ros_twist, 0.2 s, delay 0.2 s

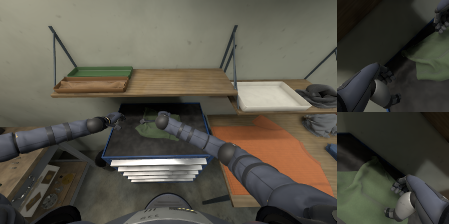R 571 44 1034, 12 1 -99, 99 1 12, 47, tips 15 16 124, 21 78 125, 4 78 125, -13 78 121, -27 80 109. L 551 303 1050, 18 -3 -98, -97 17 -18, 38, tips 15 -21 124, 21 -73 125, 4 -73 125, -13 -73 121, -28 -75 109. Base. Head 0 49. Camera 128 1 1646, 66 0 -75, 0 -100 0

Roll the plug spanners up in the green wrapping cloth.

right_twist: {linear: {x: -0.064, y: 0.044, z: -0.014}, angular: {x: 0.00, y: 0.19, z: -0.05}}
right_gripper: {position: 0.047}
right_thumb: {thumb_x: 0.000, thumb_y: 0.000, thumb_z: 0.000}
right_index: {index_x: 0.000, index_y: 0.000, index_z: 0.000}
right_middle: {middle_x: 0.000, middle_y: 0.000, middle_z: 0.000}
right_ring: {ring_x: 0.000, ring_y: 0.000, ring_z: 0.000}
right_little: {little_x: 0.000, little_y: 0.000, little_z: 0.000}
left_twist: {linear: {x: -0.023, y: 0.005, z: 0.004}, angular: {x: 0.01, y: 0.02, z: -0.01}}
left_gripper: {position: 0.037}
left_thumb: {thumb_x: 0.000, thumb_y: 0.000, thumb_z: 0.000}
left_index: {index_x: 0.000, index_y: 0.000, index_z: 0.000}
left_middle: {middle_x: 0.000, middle_y: 0.000, middle_z: 0.000}
left_ring: {ring_x: 0.000, ring_y: 0.000, ring_z: 0.000}
left_little: {little_x: 0.000, little_y: 0.000, little_z: 0.000}
cmd_vel: {linear: {x: 0.000, y: 0.000}, angular: {z: 0.00}}
head: {pan: 0.00, tilt: 0.00}
